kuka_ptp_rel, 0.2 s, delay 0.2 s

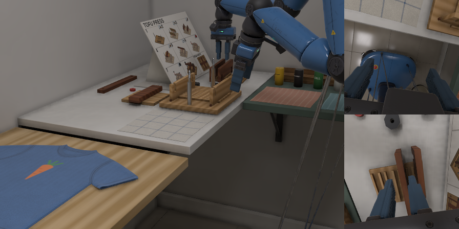R joints 25 33 63 0 -96 60, 574 -448 109, 0 0 -100, 100 8 0, 25. L joints -31 -21 135 0 -97 33, 318 78 155, 26 -14 -96, 3 -99 16, 94. Torso joints 789. Base. Camera -119 1388 506, 43 -85 -32, -89 -45 -1

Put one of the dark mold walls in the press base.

R: PTP_REL {A1 0.01, A2 0.76, A3 -5.52, A4 -0.01, A5 4.75, A6 -0.28}
